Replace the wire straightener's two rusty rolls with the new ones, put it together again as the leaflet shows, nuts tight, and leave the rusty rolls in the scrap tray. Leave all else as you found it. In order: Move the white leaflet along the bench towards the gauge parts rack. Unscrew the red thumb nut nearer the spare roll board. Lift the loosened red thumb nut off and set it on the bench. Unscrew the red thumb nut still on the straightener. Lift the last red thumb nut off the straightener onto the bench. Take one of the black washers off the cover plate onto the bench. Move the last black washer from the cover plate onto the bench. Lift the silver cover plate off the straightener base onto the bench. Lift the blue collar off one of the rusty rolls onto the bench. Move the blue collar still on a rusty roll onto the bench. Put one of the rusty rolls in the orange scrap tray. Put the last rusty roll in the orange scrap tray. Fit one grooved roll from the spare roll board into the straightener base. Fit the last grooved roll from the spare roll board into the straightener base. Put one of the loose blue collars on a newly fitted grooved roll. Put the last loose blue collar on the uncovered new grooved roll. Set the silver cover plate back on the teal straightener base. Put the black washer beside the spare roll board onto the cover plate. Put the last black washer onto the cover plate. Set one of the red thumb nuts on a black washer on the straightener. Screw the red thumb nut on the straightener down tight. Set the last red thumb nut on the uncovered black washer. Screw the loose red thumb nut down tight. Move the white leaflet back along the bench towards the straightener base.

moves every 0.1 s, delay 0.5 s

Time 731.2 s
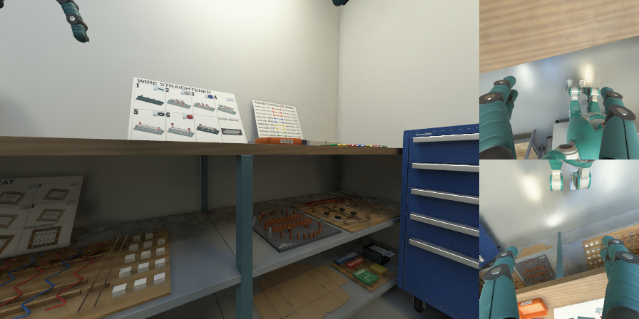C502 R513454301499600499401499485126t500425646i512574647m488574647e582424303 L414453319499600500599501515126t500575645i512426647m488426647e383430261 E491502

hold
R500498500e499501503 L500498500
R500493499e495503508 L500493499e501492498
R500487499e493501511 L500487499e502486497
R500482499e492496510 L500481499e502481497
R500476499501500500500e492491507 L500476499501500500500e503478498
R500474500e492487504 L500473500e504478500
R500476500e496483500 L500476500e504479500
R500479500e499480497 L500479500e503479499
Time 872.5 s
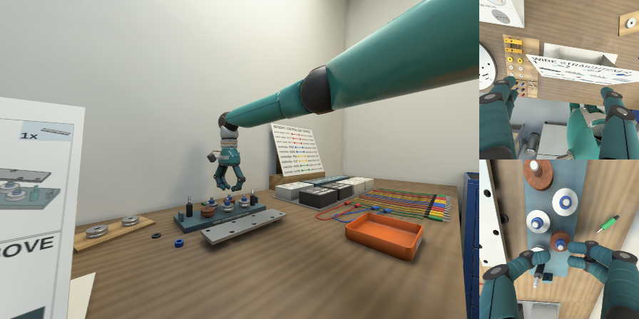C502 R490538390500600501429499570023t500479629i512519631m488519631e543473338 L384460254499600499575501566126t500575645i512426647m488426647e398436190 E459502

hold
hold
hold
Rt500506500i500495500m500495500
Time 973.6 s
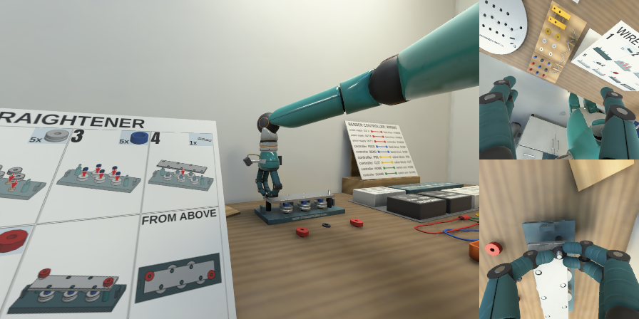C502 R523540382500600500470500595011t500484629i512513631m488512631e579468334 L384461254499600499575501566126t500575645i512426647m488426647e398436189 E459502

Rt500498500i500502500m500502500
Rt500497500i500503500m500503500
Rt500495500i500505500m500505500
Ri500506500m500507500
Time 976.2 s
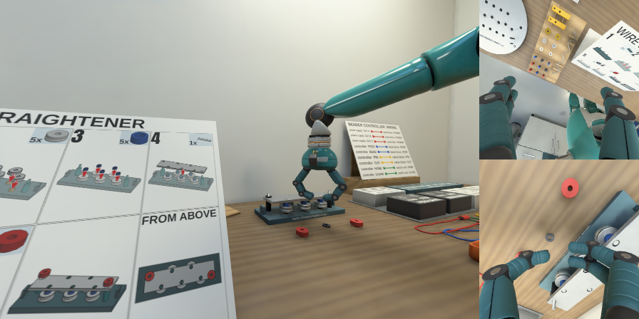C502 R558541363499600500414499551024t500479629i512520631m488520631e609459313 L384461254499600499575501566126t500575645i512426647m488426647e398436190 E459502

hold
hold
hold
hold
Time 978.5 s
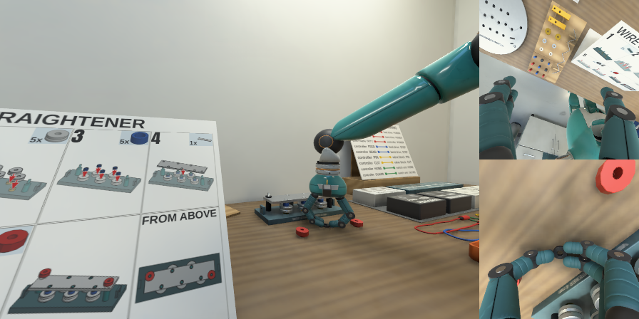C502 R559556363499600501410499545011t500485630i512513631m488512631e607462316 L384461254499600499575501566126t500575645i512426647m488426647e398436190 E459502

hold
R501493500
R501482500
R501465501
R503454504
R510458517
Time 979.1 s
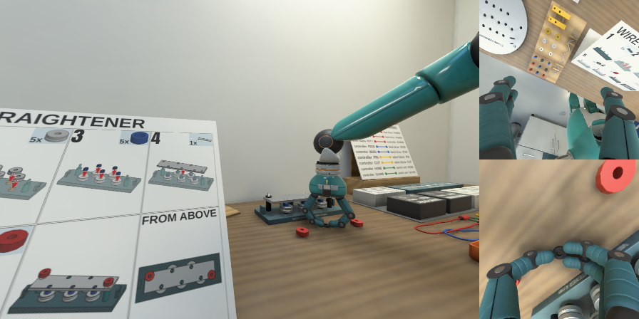C502 R559556363499600501410499545011t500484629i512514630m488512630e607462316 L384461254499600499575501566126t500575645i512426647m488426647e398436190 E459502

R519472530
R525487540
R528496545
R527499544
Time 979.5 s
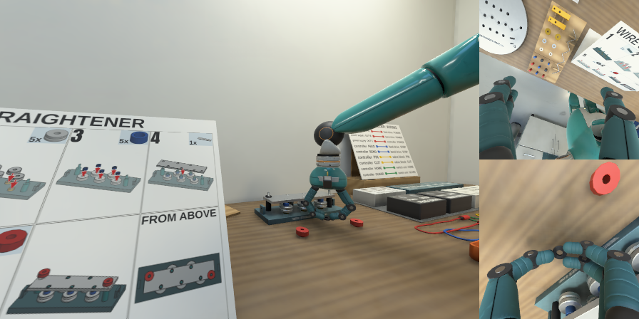C502 R560545363499600501410499544011t500485629i512514630m488512630e610458312 L384461254499600499575501566126t500575645i512426647m488426647e398436189 E459502

R524500538500500499500
R517500527e485507514
R510501517e489502509
R504499508
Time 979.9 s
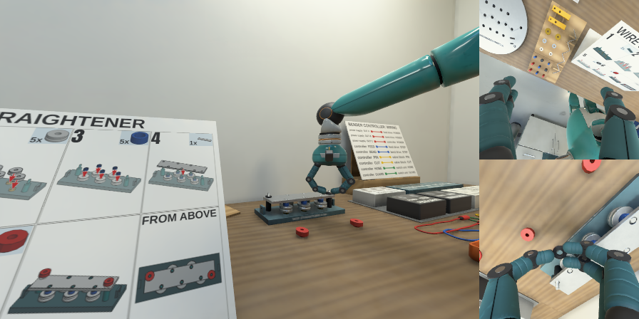C502 R568535377499600501410499544011t500485629i512513630m488512630e607460315 L384461254499600499575501566126t500575645i512426647m488426647e398436189 E459502

hold
hold
R500501500
hold
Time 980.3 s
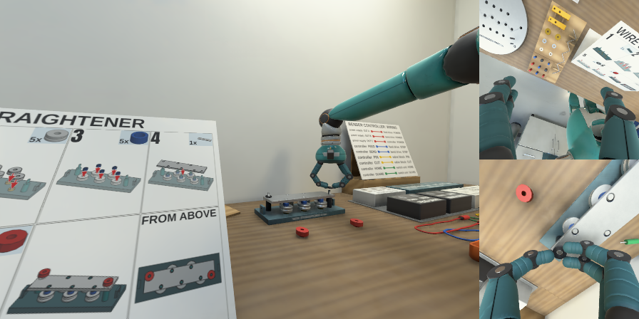C502 R577534391499600500410500544011t500485629i512513630m488512630e601463321 L384460255499600499575501566126t500575645i512426647m488426647e398436190 E459502

hold
hold
R499501499
R498502498
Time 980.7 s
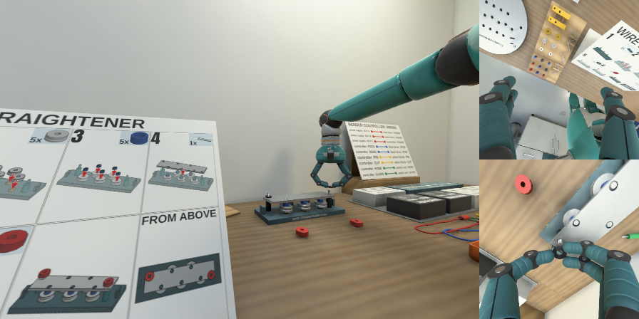C502 R578535392500600500410500544011t500485629i512513630m488512630e601463322 L384461254499600499575501566126t500575645i512426647m488426647e398436189 E459502

R498503497m500498500
R498504497
R499505497
R499505498
R500505500
R500506501
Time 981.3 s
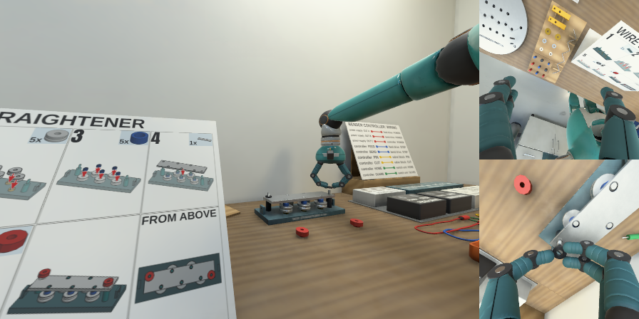C502 R578535392500600500410500544011t500485629i512513630m488512630e601463321 L384461254499600499575501566126t500575645i512426647m488426647e398436189 E459502

R500506500
R500505500
R500505500
R500504500
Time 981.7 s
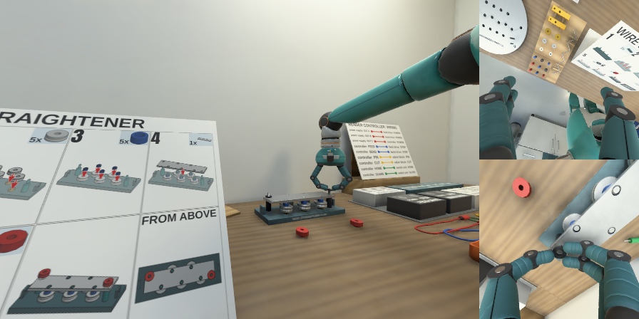C502 R577537391500600500410500545011t500485629i512513630m488512631e601463321 L384461254499600499575501566126t500575645i512426647m488426647e398436189 E459502

hold
R500501500
hold
hold
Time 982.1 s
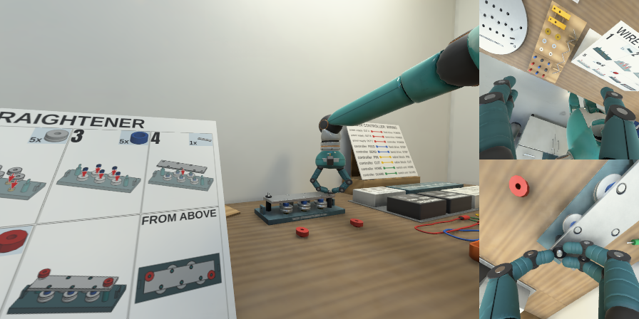C502 R577540391500600500410500545011t500485629i512513630m488511631e601464322 L384461254499600499575501566126t500575645i512426647m488426647e398436189 E459502

Rt500502499i500498499m500499500
R500500500t500500501i500499500m500500501
Rt500498500i500502500m500502500
Rt500497500i500503500m500503500
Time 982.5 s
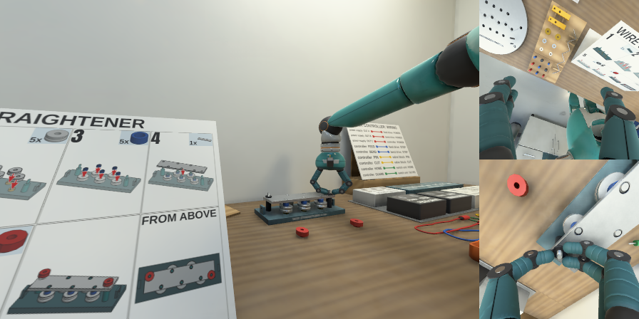C502 R577540391500600500410500545011t500485629i512513631m488511631e601464322 L384461254499600499575501566126t500575645i512426647m488426647e398436189 E459502

Rt500495500i500505500m500505500
Rt500489501i500511500m500512500
Rt500491501m500512500
Rt500494500
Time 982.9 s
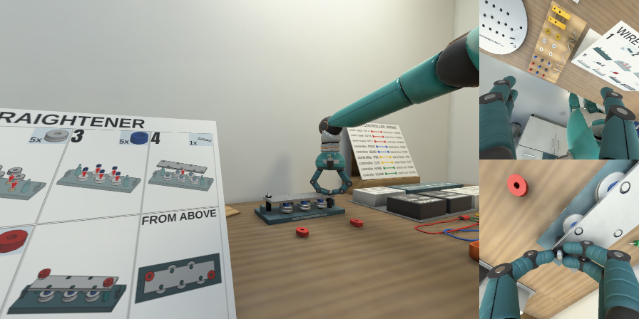C502 R577540391500600500410500544012t500484629i512514631m488512631e601464322 L384461254499600499575501566126t500575645i512426647m488426647e398436189 E459502

hold
hold
hold
hold
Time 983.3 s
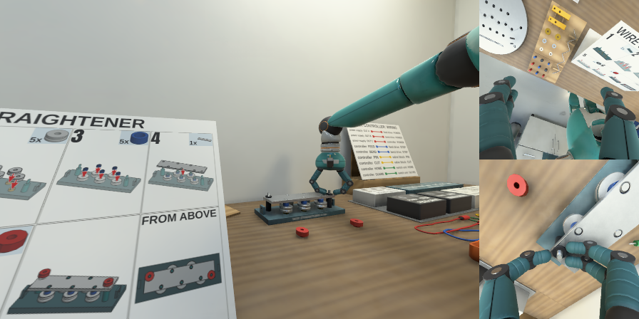C502 R577540391500600500410500544031t500475630i512523631m488522631e601464322 L384461254499600499575501566126t500575645i512426647m488426647e398436189 E459502

hold
R500499500
R500495499
R500489497500499500500
R501488489500489500500
R503493477500472500500
R504498467499459500500
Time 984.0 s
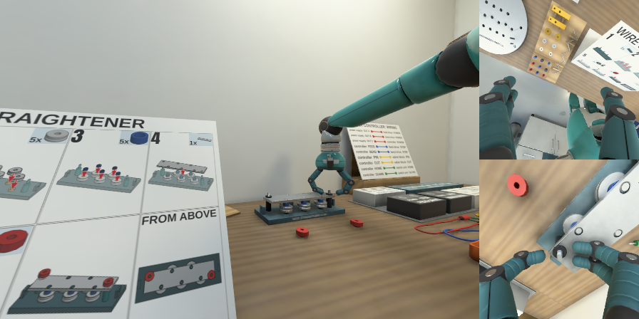C502 R577540391500600500410500545036t500472630i512526631m488526631e601464322 L384461254499600499575501566126t500575645i512426647m488426647e398436189 E459502

R505500462499453500500
R505502461499451500500
R504506462499450500500
R503514468499460501500e514496481
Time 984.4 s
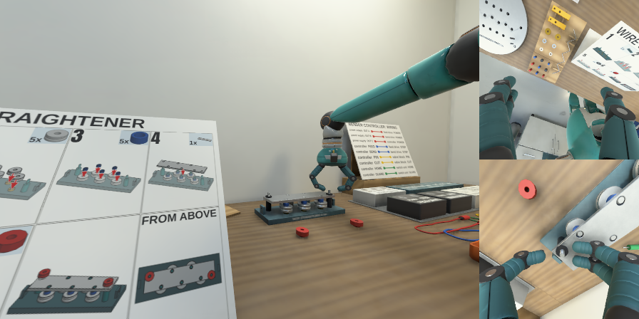C502 R578536384500600501402500518036t500472630i512526631m488526631e605461317 L384461254499600499575501566126t500575645i512426647m488426647e398436189 E459502

R503524477499479501500
R502525487499493500500
R501520495499498500500
R500511499
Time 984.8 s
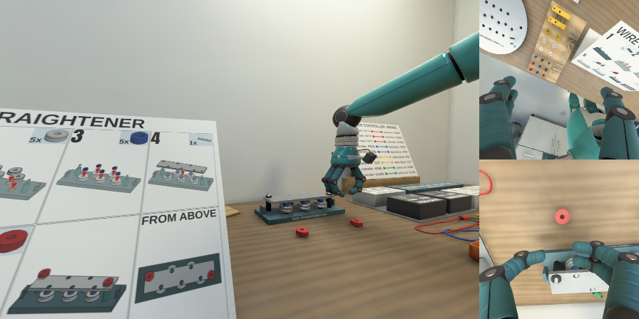C502 R580537369500600501410500456036t500472630i512526631m488526631e614456306 L384461254499600499575501566126t500575645i512426647m488426647e398436189 E459502

R500504500
hold
R500500500
hold
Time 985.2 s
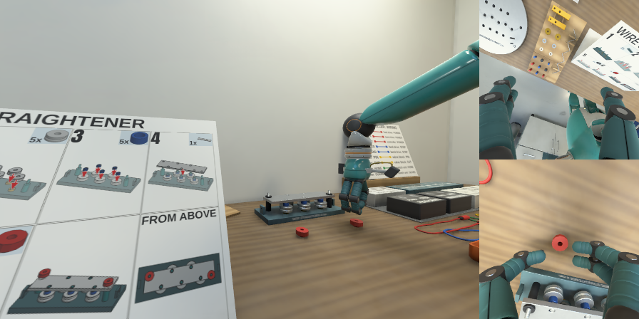C502 R581547362500600500421499439036t500472630i512526631m488526631e616456304 L384461254499600499575501566126t500575645i512426647m488426647e398436189 E459502

hold
R500505500
R500510499
R500514500
R499514500
R499511500
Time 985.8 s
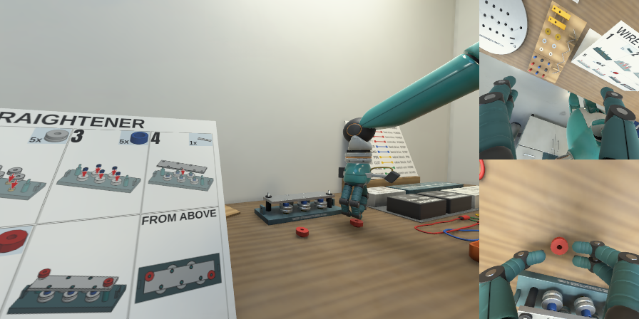C502 R581548363499600499421499439036t500472630i512526631m488526631e615457305 L384461254499600499575501566126t500575645i512426647m488426647e398436189 E459502

R500507500
hold
hold
hold
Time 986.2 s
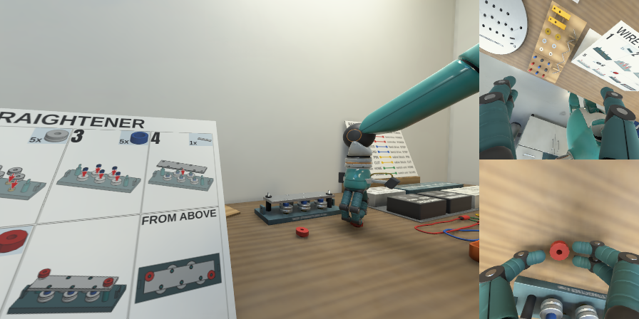C502 R580553362499600499421499439036t500472630i512526631m488526631e614458307 L384461254499600499575501566126t500575645i512426647m488426647e398436189 E459502

Rt500507500i500495500m500495500
hold
Ri500495500m500495500
Ri500495500m500495500
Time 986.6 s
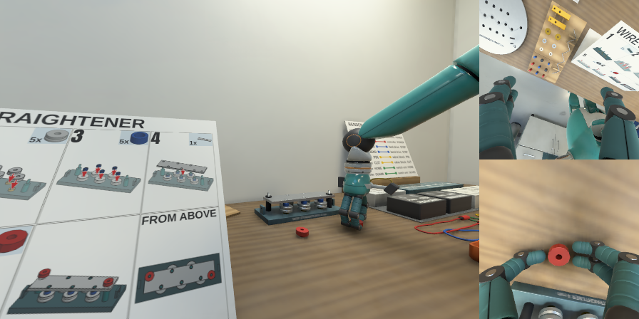C502 R580555362499600499421499439036t500473630i512526631m488526631e614458307 L384461254499600499575501566126t500575645i512426647m488426647e398436189 E459502

Rt500501500i500495500m500495500
Rt500497500i500500499m500495500
Ri500501500m500494500
Rt500501499i500498499m500499499
Rt500505498i500496499m500499499
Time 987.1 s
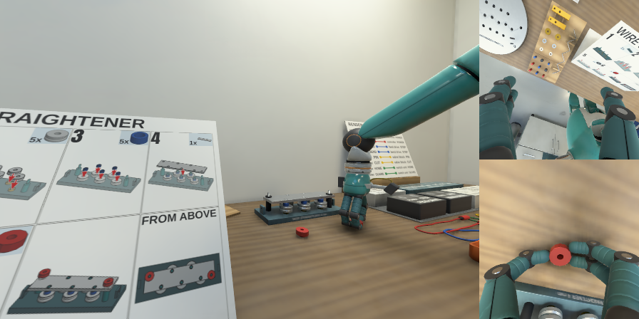C502 R580555362499600499421499439024t500479630i512520631m488520631e614458307 L384461254499600499575501566126t500575645i512426647m488426647e398436189 E459502

Rt500506498
Rt500503499m500499499
Rt500504499i500496499m500497499
R500496500m500497498
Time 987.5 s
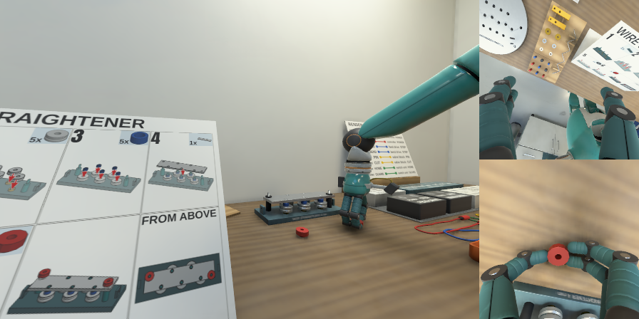C502 R580555362499600500421499439023t500477630i512519630m488516631e614458307 L384461254499600499575501566126t500575645i512426647m488426647e398436189 E459502

R500488500t500505498m500496498
R500475501i500495498
R500461502t500505498
R497457509500494500500
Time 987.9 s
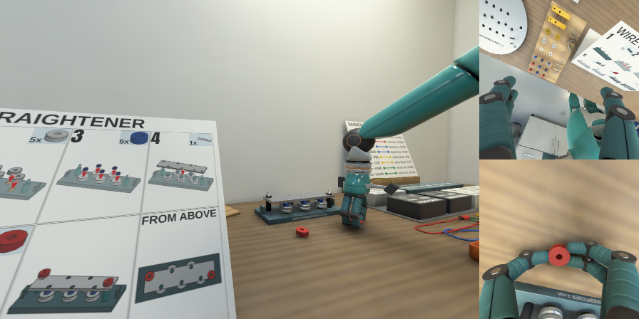C502 R580555362499600499421499439021t500479629i512518630m488517631e614458307 L384461254499600499575501566126t500575645i512426647m488426647e398436189 E459502

R495465521500482500500t500506498i500495498
R492478533500468500500t500506497i500494498m500495498
R490491539499456500500t500507497
R489498540499450500500
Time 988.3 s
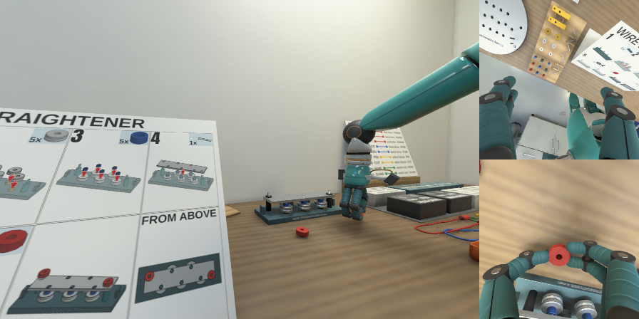C502 R580545363499600500421499439021t500479629i512517630m488516630e616456304 L384461254499600499575501566126t500575645i512426647m488426647e398436189 E459502

R490500539500450500500t500506497i500494497
R492500533501458499500
R494500523501471499500
R497500512501484500500
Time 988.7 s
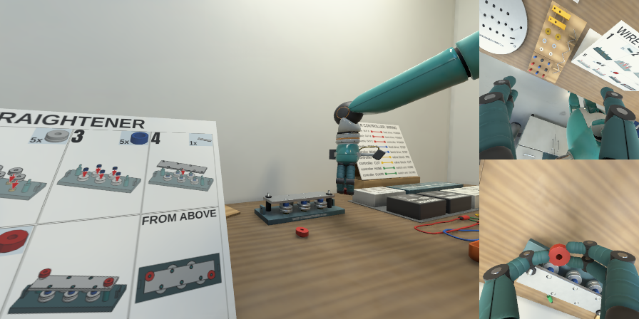C502 R577534375499600499454499411020t500480629i512517631m488516630e611458311 L384461254499600499575501566126t500575645i512426647m488426647e398436189 E459502

R499500504500493500500
hold
R500500500501500500500
hold
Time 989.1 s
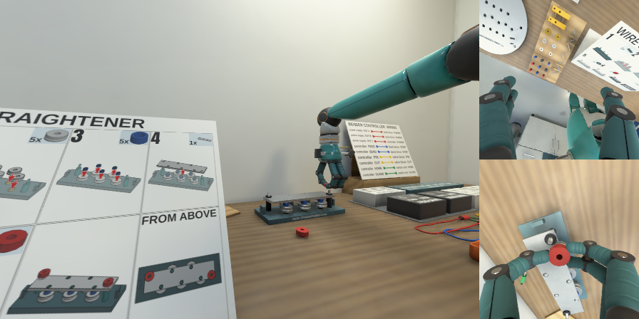C502 R574534389500600499513499401020t500480629i512517630m488516630e601463321 L384461254499600499575501566126t500575645i512426647m488426647e398436189 E459502

hold
hold
R501501500
R502501500
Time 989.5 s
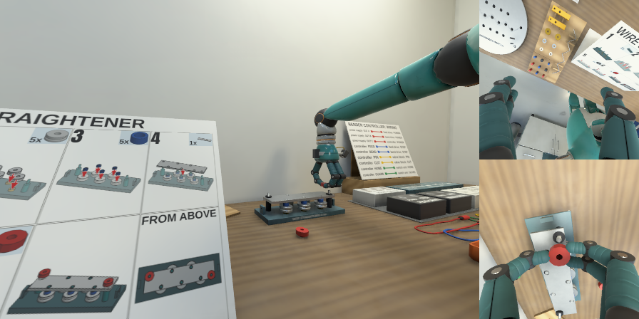C502 R573534390500600499519499402020t500480629i512517630m488516630e601463322 L384461254499600499575501566126t500575645i512426647m488426647e398436189 E459502

R504502501
R505502501
R504503501
R504502501
R504503500
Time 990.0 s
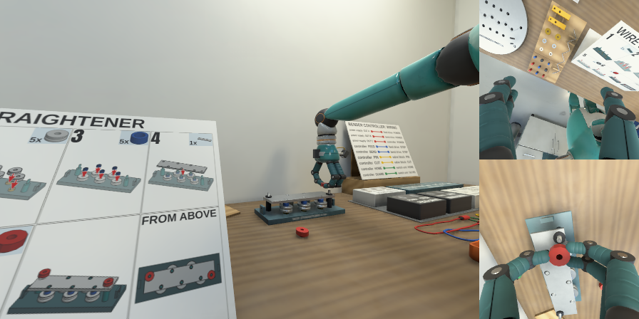C502 R574534390500600500519500402020t500480629i512517630m488516630e601463321 L384461254499600499575501566126t500575645i512426647m488426647e398436189 E459502

R503504500
R502505500
R500505500
R500506500
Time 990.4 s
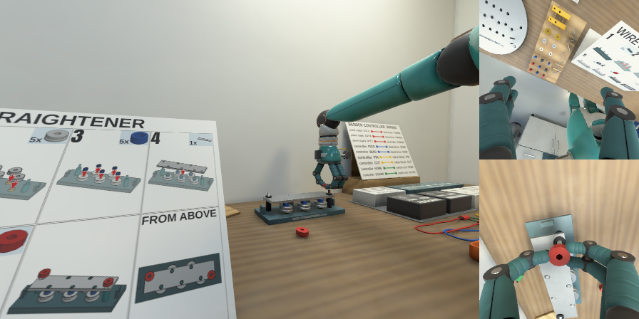C502 R576535391500600500519500402020t500480629i512517630m488516630e601464321 L384461254499600499575501566126t500575645i512426647m488426647e398436189 E459502

R501507500
R500500500
hold
hold
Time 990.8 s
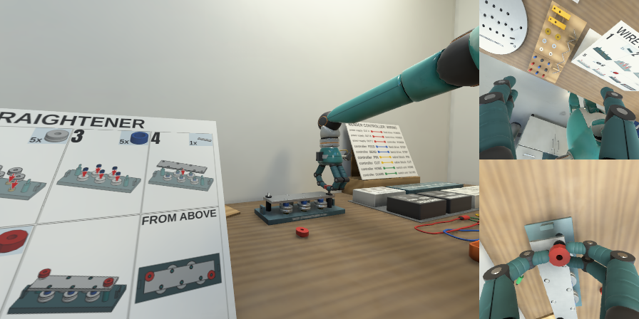C502 R576537391500600500519500402019t500480629i512517629m488516630e601464322 L384461254499600499575501566126t500575645i512426647m488426647e399436190 E459502

R501501500
hold
hold
R501495500
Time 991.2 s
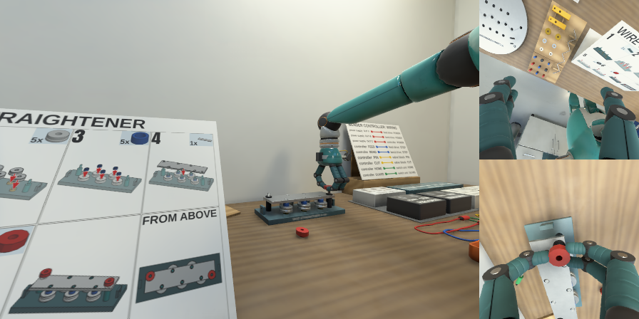C502 R576537391500600500519500402019t500480629i512517630m488516630e601464321 L384461255499600499575501566126t500575645i512426647m488426647e398436190 E459502

R500490500
R495488500
R491492500
R491499500
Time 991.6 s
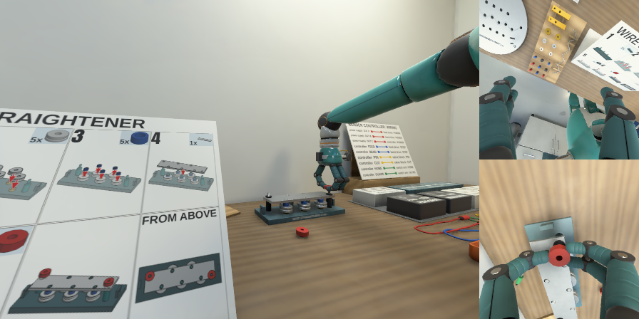C502 R576536391500600500519500402020t500480629i512517630m488516630e601464321 L384461254499600499575501566126t500575645i512426647m488426647e398436190 E459502

R494505500
R498505500
hold
hold
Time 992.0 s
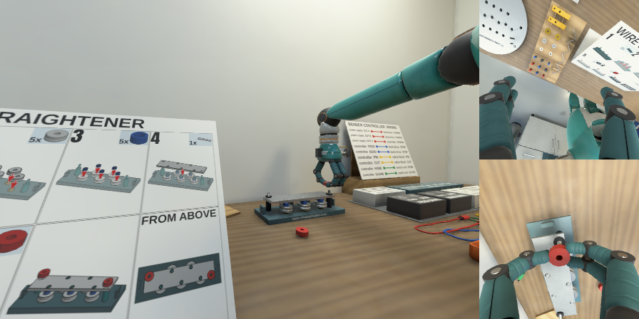C502 R575533391500600500519500402020t500480629i512517630m488516630e601463321 L384461254499600499575501566126t500575645i512426647m488426647e398436189 E459502

hold
hold
R501501500
R502501500
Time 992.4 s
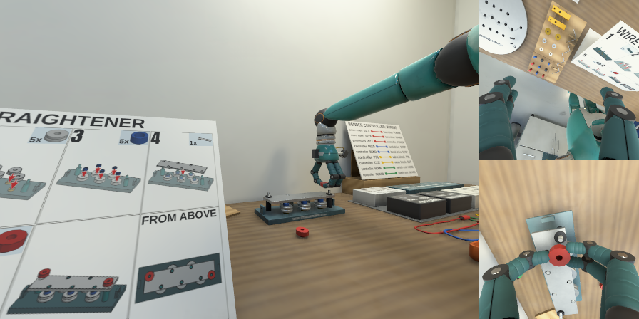C502 R573534391500600500519500402020t500480629i512517630m488516630e600464322 L384461254499600499575501566126t500575645i512426647m488426647e398436189 E459502

R504501500
R505502500
R505502500
R505502500
R505503500
R505503500
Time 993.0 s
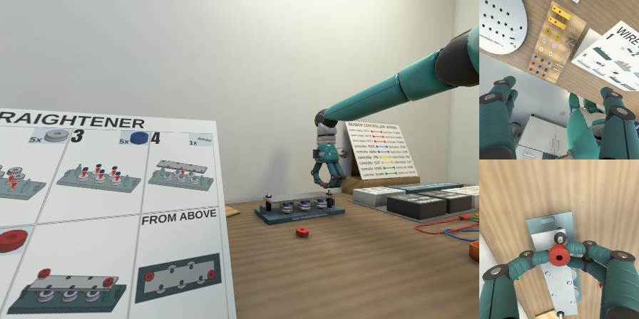C502 R574534391500600500519500402020t500480629i512517630m488516630e601464322 L384461254499600499575501566126t500575645i512426647m488426647e398436189 E459502

R503504500
R501505500
R499505500
R499505500
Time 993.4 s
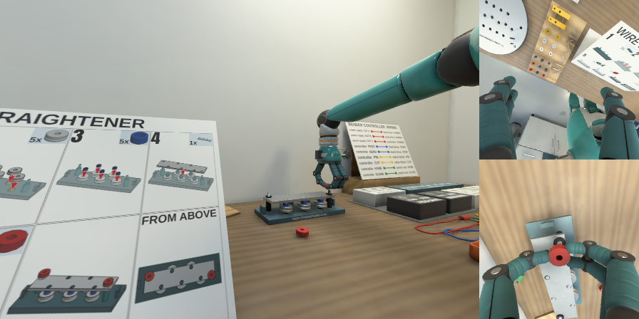C502 R576536391500600500519500402020t500480629i512517630m488516630e601464321 L384461254499600499575501566126t500575645i512426647m488426647e398436189 E459502

R500503500
hold
R500501500
hold
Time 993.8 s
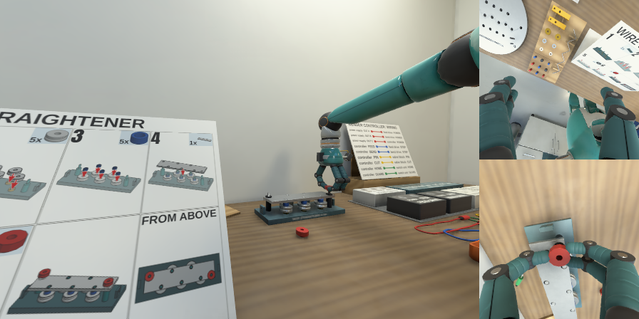C502 R577538391500600500519500402020t500480629i512517630m488516630e601464321 L384461254499600499575501566126t500575645i512426647m488426647e398436189 E459502

Rt500505499i500494497
R500501500500502500500t500506498i500493496m500494498
R500501500500504500500t500507498
R500501500500517500500
R500501500500536500500i500493497
R500501500500551500500
R500501500500558500500
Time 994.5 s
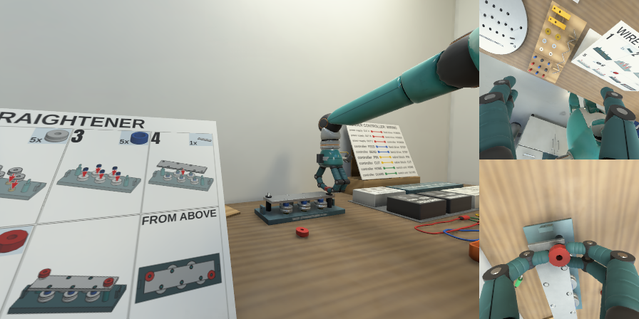C502 R577538391500600500518500402020t500480629i512517630m488516630e601464321 L384461254499600499575501566126t500575645i512426647m488426647e398436189 E459502

R500501500500561500500
R500501500500561500500
R499501499500561500500
R499501499500561500500
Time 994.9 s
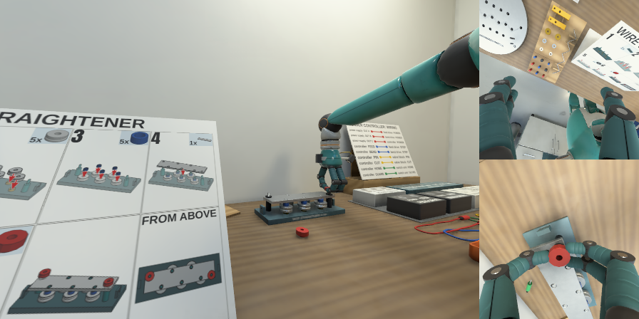C502 R577538391500600500482500402019t500480629i512516630m488516630e601464321 L384461254499600499575501566126t500575645i512426647m488426647e398436189 E459502

R499501500500561500500e498497500
R499501500500561500500
R499501500501561500500
R499501500501560500500
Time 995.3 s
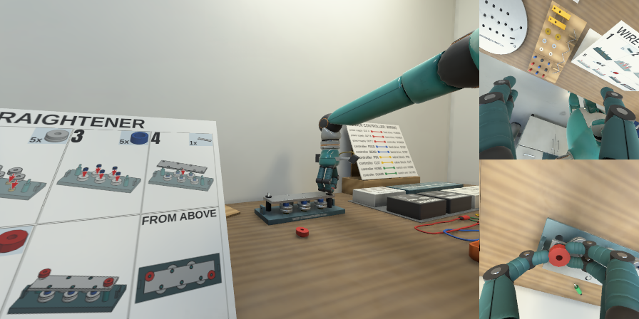C502 R577538391499600500412499452019t500480629i512516630m488516630e602465321 L384461254499600499575501566126t500575645i512426647m488426647e398436190 E459502

R499501500500560500500
R499501500500561500500
R498501500500561500500
R498501500501560500500
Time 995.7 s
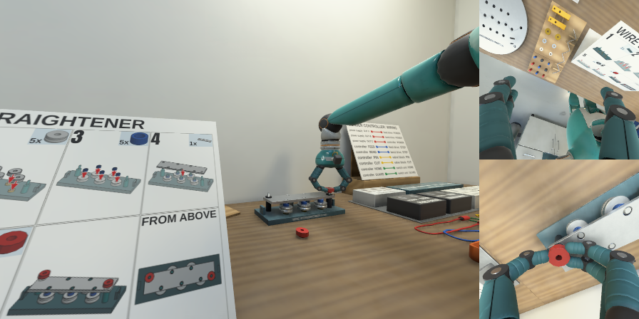C502 R577538391499600501413499549019t500480629i512516630m488516630e601464321 L384461254499600499575501566126t500575645i512426647m488426647e399436189 E459502

R499501500501560500500
R499501500501560500500
R499501501500561500500e496498501
R499501501500561500500
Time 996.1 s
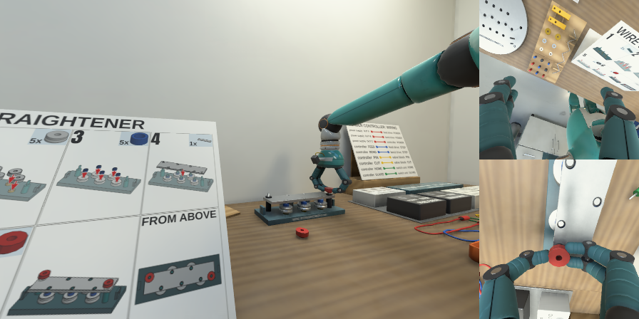C502 R577538391500600500473500596019t500480629i512516630m488516630e601464321 L384461254499600499575501566126t500575645i512426647m488426647e399436189 E459502

R499501501501560500500
R499501501501560499500
R499501501501561499500
R499501501501561500500
